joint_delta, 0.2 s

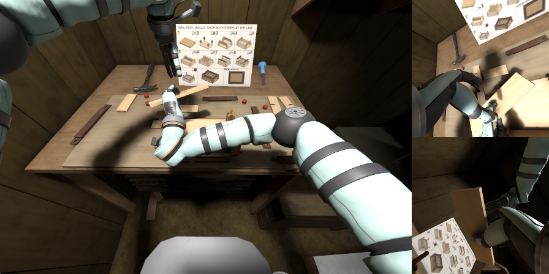R joints 92 15 -86 95 20 -124 127, 559 102 186, 93 -12 -34, 36 23 90, 4, tips 13 30 104, 20 46 105, 5 47 105. L joints 121 41 -94 61 143 -110 108, 592 101 244, -37 -21 -91, -79 -45 42, 66, tips 12 0 105, 20 -79 105, 6 -79 105. Torso joints 224. Base. Head 1 42. Camera 154 2 463, 63 1 -77, 1 -100 0

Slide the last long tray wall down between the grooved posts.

R498500513501520498484496t502518492i498490496m499491496 L507512516474498481450501t500500500i500500500m500500500 B500500500 E500500
